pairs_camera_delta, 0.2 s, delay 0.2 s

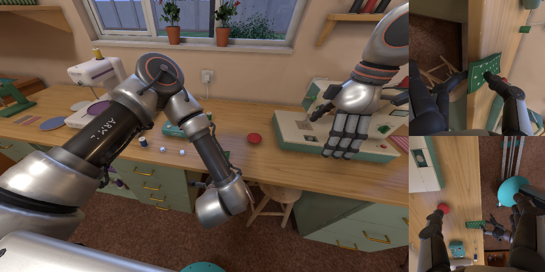R 336 -9 385, 0 73 68, -19 67 -72, 126, tips 0 -75 145, 23 74 146, 0 74 147, -23 74 147. L 59 156 581, 16 -12 98, 11 -98 -14, 24, tips 0 22 145, 23 -102 129, 0 -20 147, -23 -102 129. Base. Camera 712, 0 -73 -68

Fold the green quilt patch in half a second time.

R: thumb thumb_x=+0 thumb_y=-1 thumb_z=+1 index index_x=+0 index_y=+0 index_z=+0 middle middle_x=+0 middle_y=-1 middle_z=+0 ring ring_x=+0 ring_y=+0 ring_z=+0 | L: position x=+0 y=-2 z=-4 grip=-14 thumb thumb_x=+0 thumb_y=-8 thumb_z=+0 index index_x=+0 index_y=+0 index_z=+0 middle middle_x=+0 middle_y=+8 middle_z=+0 ring ring_x=+0 ring_y=+0 ring_z=+0
